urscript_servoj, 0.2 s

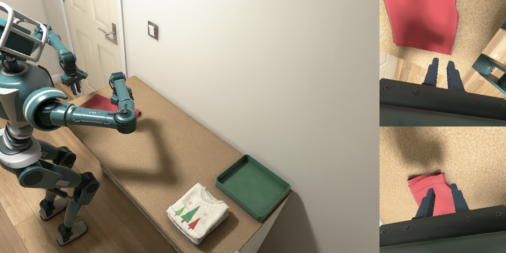R joints 89 54 -88 119 -94 88 142, 417 -197 112, 11 3 -99, -97 -23 -11, 33. L joints 97 33 -92 132 -87 88 19, 301 84 122, 3 0 -100, -98 -18 -3, 19. Torso joints 336. Base. Camera -229 -1213 1097, 56 48 -67, 70 -71 9
servoj([1.5601, 0.9345, -1.5317, 2.0709, -1.6462, 1.5286, 2.4732]) # right
rq_move(178) # right
servoj([1.6908, 0.5818, -1.6101, 2.3034, -1.5125, 1.5306, 0.3320]) # left
rq_move(212) # left
set_torso([0.336])
set_base([0.000, 0.000, 0.0000])

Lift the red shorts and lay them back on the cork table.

servoj([1.5521, 0.9336, -1.5313, 2.0575, -1.6465, 1.5183, 2.3807]) # right
rq_move(152) # right
servoj([1.6913, 0.5814, -1.6107, 2.3040, -1.5133, 1.5310, 0.3334]) # left
set_base([0.000, 0.000, -0.0001])
